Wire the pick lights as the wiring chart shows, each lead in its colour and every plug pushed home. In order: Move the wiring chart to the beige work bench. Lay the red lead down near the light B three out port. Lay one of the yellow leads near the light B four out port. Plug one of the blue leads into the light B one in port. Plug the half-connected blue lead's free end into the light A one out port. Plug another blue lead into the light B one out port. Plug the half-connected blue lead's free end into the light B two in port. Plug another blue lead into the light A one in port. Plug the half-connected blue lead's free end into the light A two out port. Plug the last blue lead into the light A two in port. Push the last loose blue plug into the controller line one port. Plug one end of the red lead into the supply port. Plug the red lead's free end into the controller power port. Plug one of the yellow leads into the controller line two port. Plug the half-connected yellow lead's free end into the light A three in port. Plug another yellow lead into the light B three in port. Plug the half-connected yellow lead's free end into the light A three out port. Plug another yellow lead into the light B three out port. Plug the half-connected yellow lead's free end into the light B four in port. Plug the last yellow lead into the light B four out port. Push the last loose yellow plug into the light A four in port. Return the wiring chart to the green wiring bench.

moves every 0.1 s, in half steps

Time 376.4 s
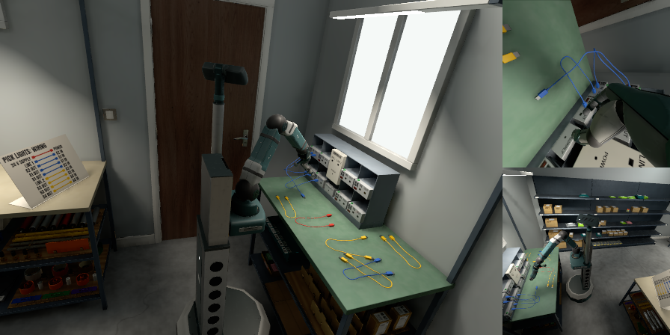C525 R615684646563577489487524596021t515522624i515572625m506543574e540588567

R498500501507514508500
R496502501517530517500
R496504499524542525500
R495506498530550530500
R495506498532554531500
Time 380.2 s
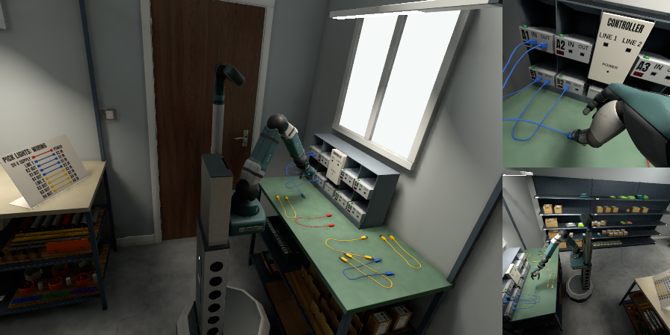C525 R606692644488587547598502522021t515522624i515572625m506543574e540587564

B500500506
B500500512
B500500520
B500500527
R497500501 B500500533
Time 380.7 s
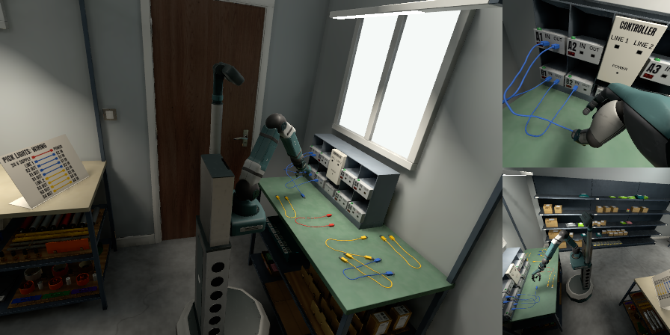C525 R599692650485587546596502528021t515522624i515572625m506543574e538587566

R497500501500500500500 B500500539
B500500545
B500500550
B500500555
B500500561
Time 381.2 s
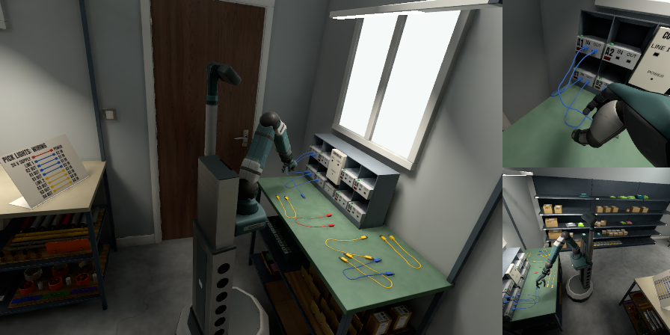C525 R576692667477587543590502544021t515522624i515572625m506543574e531587573

B500500566
R497500501 B500500570
B500500573
B500500576
B500500579
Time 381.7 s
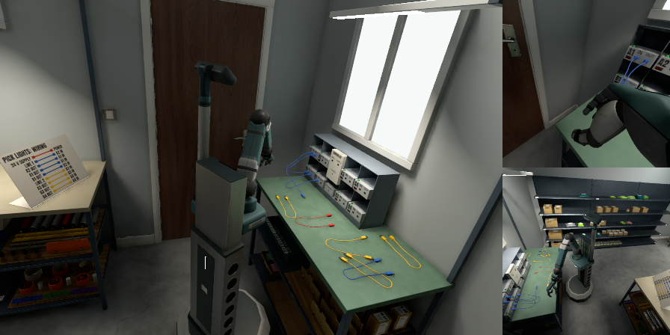C525 R541692682467587536576502564021t515522624i515572625m506543574e518587580

B500500581
B500500583
B500500584
B500500584
B500500584
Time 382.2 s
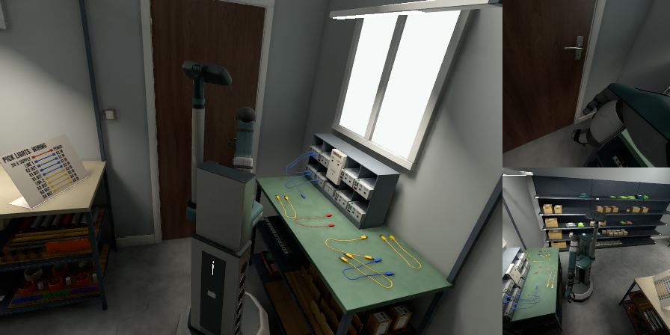C525 R487692687457587523550502586021t515522624i515572625m506543574e501587584

B500500584
B500500582
B500500580
B500500578
B500500575
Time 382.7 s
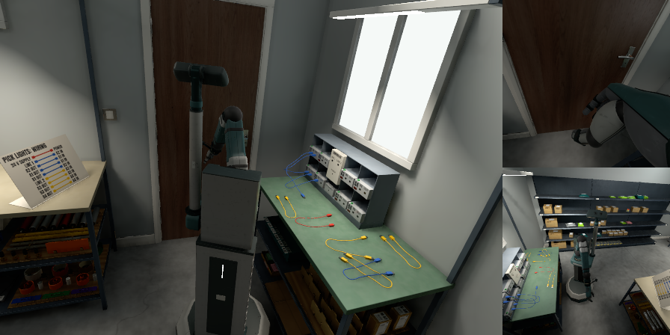C525 R439692677452587508521502598021t515522624i515572625m506543574e485587583

B500500572
B500500568
B500500563
B500500558
B500500553
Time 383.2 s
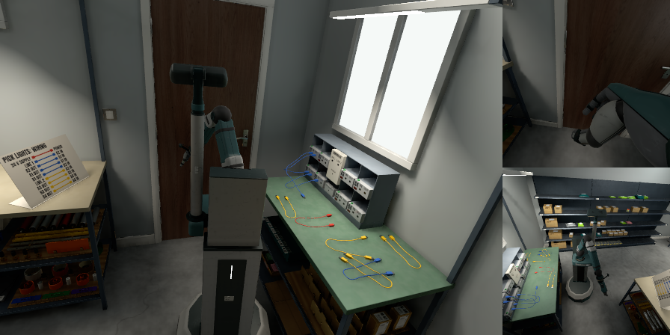C525 R404692657452587496496502600021t515522624i515572625m506543574e472587578

R500498500 B500500547
B500500541
R502500500 B500500536
B500500529
B500500522
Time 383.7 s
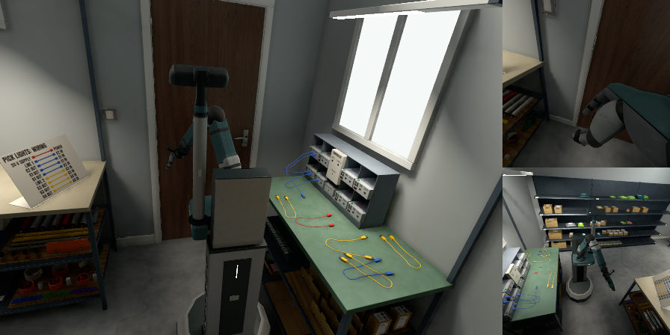C525 R386692642453587489481502598021t515522624i515572625m506543574e465587573

B500500516
R501500503 B500500509
B498500503
B489500500
B476500500
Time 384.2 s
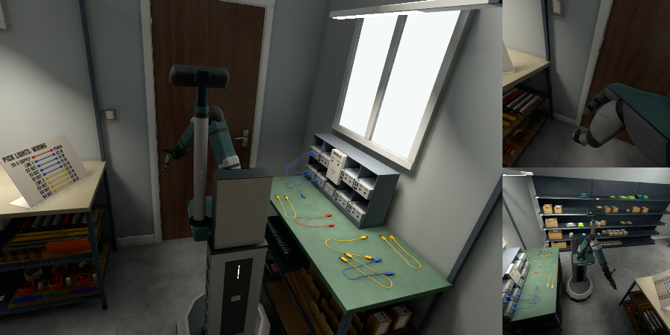C525 R383692637453587487478502598021t515522624i515572625m506543574e464587571

B462500499
B452500499
B445500500
B441500500
B441500500
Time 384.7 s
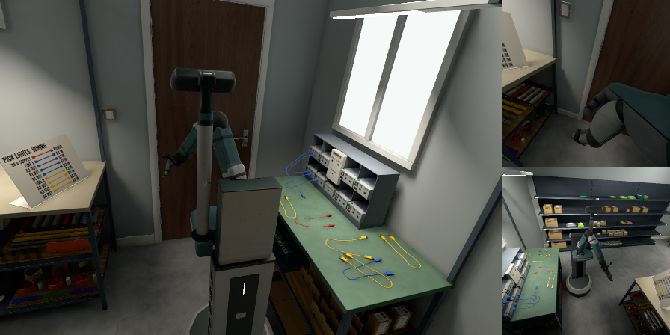C525 R391692612453587488478502598021t515522624i515572625m506543574e472587546

B445500500
B452500500
B463500500
B476500500
hold
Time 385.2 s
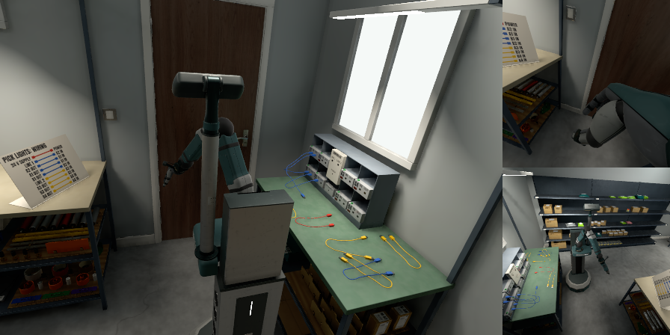C525 R398691589453587488478502598021t515522624i515572625m506543574e479587524

B499500495
B501500488
B500500478
B500500470
R502500501 B500500461
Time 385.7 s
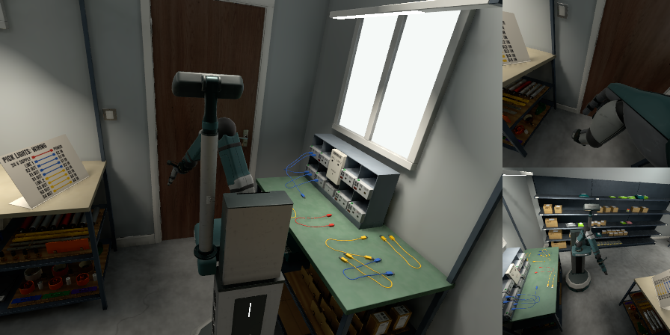C525 R405692596452587491484502599021t515522624i515572625m506543574e481587525

R501500502 B500500454
B500500447
B500500441
R502500502 B500500435
B500500430
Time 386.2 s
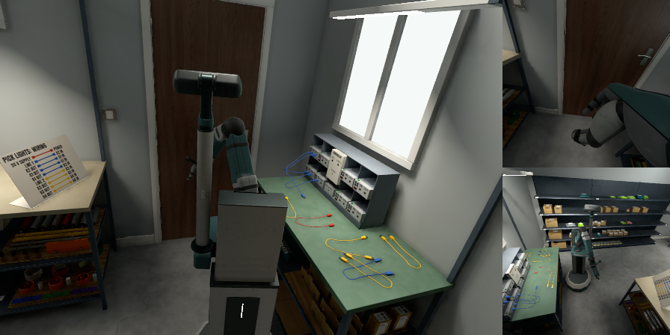C525 R432692616452588501505502600021t515522624i515572625m506543574e492587531

B500500426
B500500422
B500500420
R502500500 B500500419
B500500418
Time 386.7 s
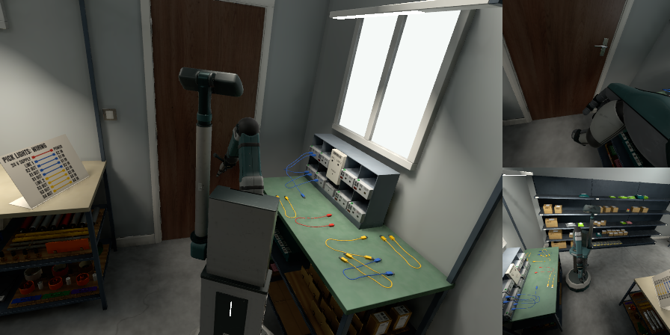C525 R475692634454588515534502594021t515522624i515572625m506543574e507587535

B500500419
B500500421
B500500424
B500500427
B500500431
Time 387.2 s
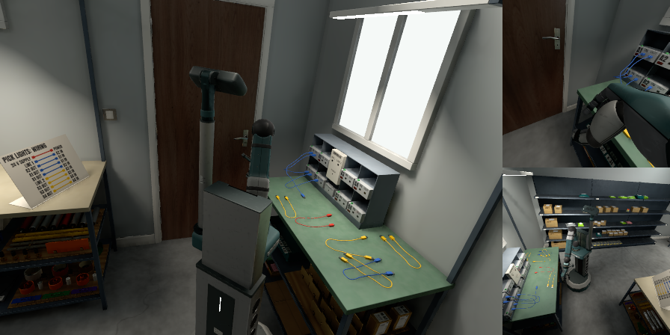C525 R522692638460588528560502580021t515522624i515572625m506543574e523587534

B500500436
R500500500 B500500443
B500500450
B500500457
R500500500 B500500464
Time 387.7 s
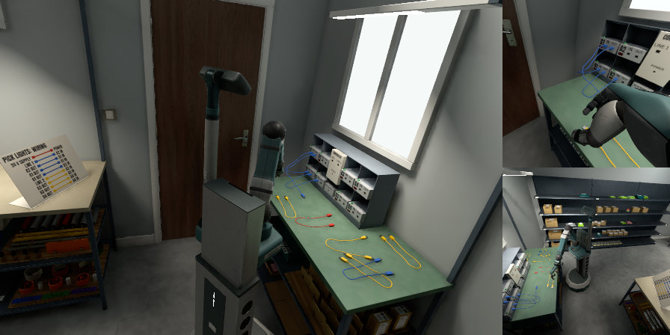C525 R554692633467588535576502565021t515522624i515572625m506543574e534587531

B500500472
B500500482
R499500499 B500500491
R497500500
hold
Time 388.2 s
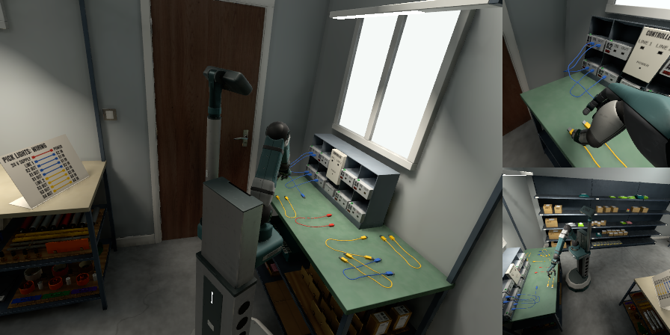C525 R563692630469587537579502561021t515522624i515572625m506543574e537587529

hold
hold
R536506511500506500500
R573514522500512500500
R596520529500514500500
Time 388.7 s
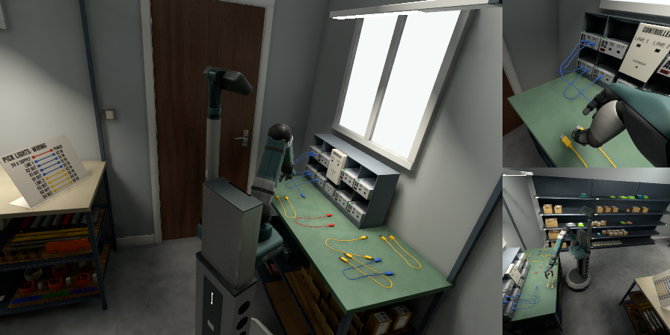C525 R573694633471588539583502556021t515522624i515572625m506543574e540589532

R607520532500516500500
R617520530500518500500
R623524530501518499500
R618532526501516499500
R604540521501514499500
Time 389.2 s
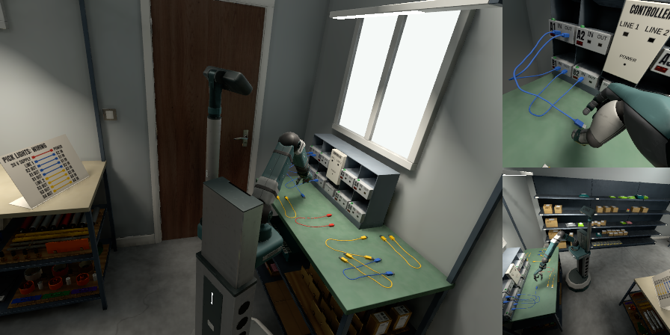C525 R603701642477588542590503544021t515522624i515572625m506543574e554601543

R581548516501510499500
R558556511501506499500
R537556504501504499500
R521548501
R511532500
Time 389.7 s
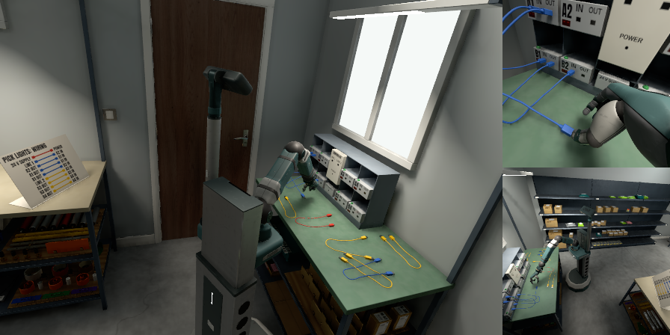C525 R615715645479588543592502540021t515522624i515572625m506543574e562614550

R506518500
hold
hold
R500500497
hold
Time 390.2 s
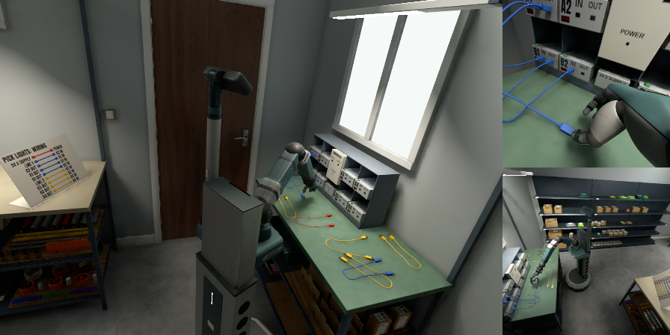C525 R615716645479587544592502540021t515522624i515572625m506543574e563615550

R500502500
R496512507
R492524514500498500500
R489532520499496499500
R488534522499496499500
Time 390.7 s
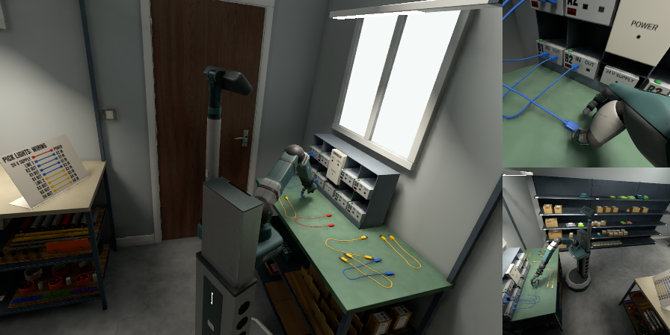C525 R613722648478588543591502542021t515522624i515572625m506543574e564619553

R489532515500496500500
R492526509
R496516507
R497512506
R497508503
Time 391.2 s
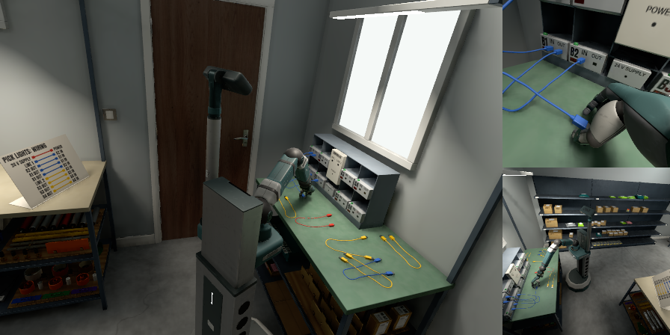C525 R612727650478588543590502543021t515522624i515572625m506543574e564624556

hold
hold
Rt500505500i500495500
hold
Ri500494500
Rt500504500i500494500
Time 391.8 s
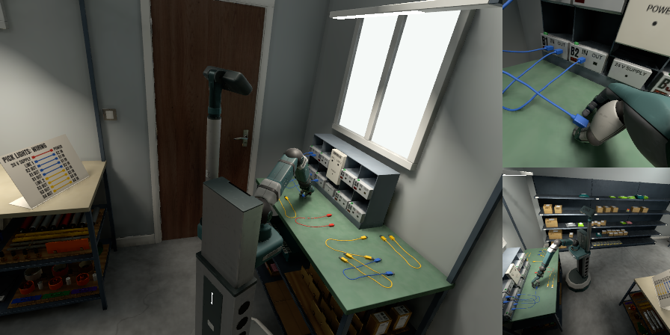C525 R611728650478588543590502543014t515526624i515567626m507543574e564625556

Ri500494500
Rt500503500i500494500
Rt500503500i501494500
Rt500504500i501494500
Rt500504500i501494500
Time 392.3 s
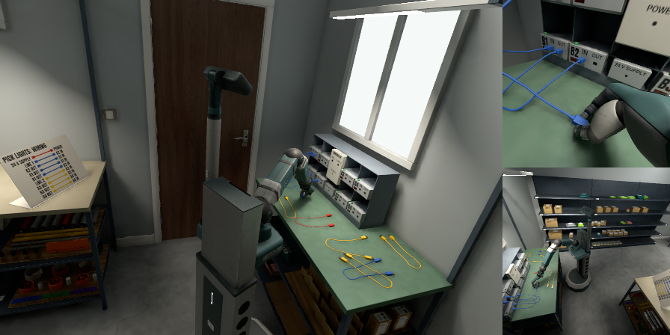C525 R611728650478588543590502543007t515530624i516560626m506543574e564625556

Rt500501500i500497499
Rt500504498i501494497m500500498
Rm500500497
Rt501508498i501493498m500500497
Rm500500497
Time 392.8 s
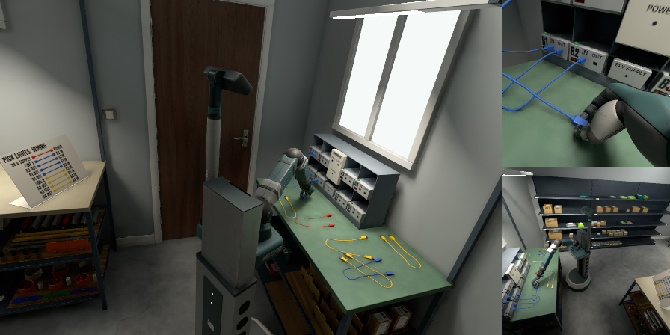C525 R611728650478588543590502543005t515530624i516557625m507543572e564625556

Rt501507499m500500497
Rm500500497
hold
Rm500500498
hold
R501500499
hold
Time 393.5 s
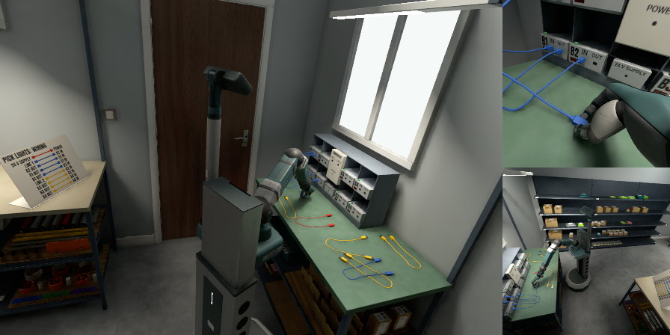C525 R612728650478588543590502543005t515530624i516557626m507543567e564625556

hold
hold
R500498503490488493500
R499498507480476487500
R497498509474466481500
R497498509471458478500
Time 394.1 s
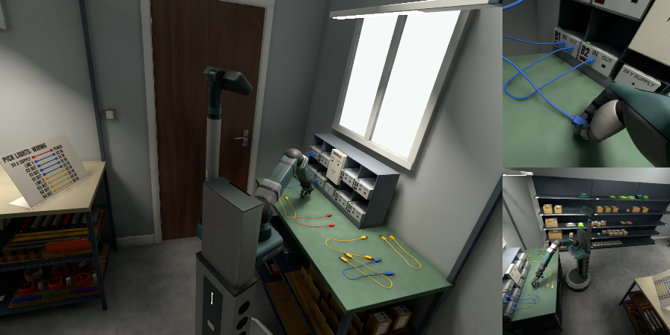C525 R611728651480594528582501557005t515531624i516557626m507543567e564626557

R496496507471454476500
R495496506475452474500
R493498504479452472500
R493500504481452471500
R494500503485452469500
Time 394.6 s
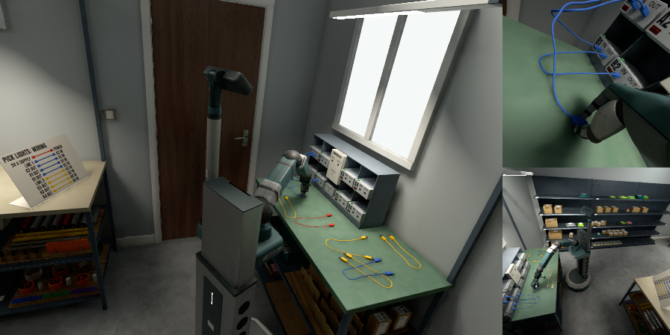C525 R611727651500600500550500587005t516531624i516557626m507543567e563629559

R494500503486452468500
R493500502489452465500
R493502499493452463500
R493502499494454462500
R493504499496456461500
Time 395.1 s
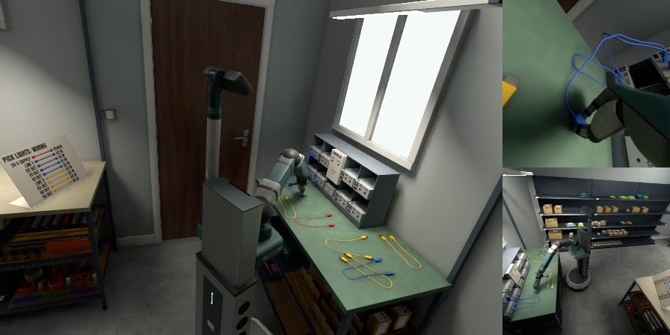C525 R611727651531595497511499599003t516531624i516556625m507543567e560627559

R491504497499458458500
R493504496500458456500
R494504495500460453500
R496508493500464453500
R494508495501466452500
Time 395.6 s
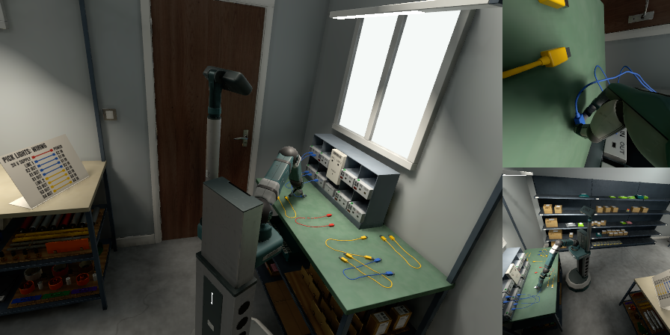C525 R610728651565575515472505596003t516532624i516556625m507543567e558624559

R496508496504470452500
R497508494504476457500
R497506494503482465500
R500504497502490480500
hold
